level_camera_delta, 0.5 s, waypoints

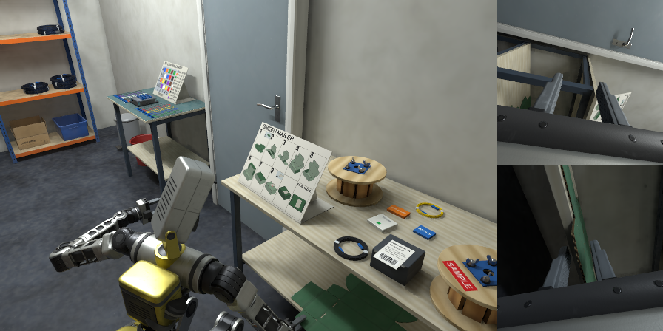R 208 1318 1062, 79 0 62, 0 -100 0, 30. L -439 936 1433, 80 0 60, 0 -100 0, 50. Base. Camera 1620, -1 46 89, 100 2 0

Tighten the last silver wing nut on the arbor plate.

R502499453500495500506
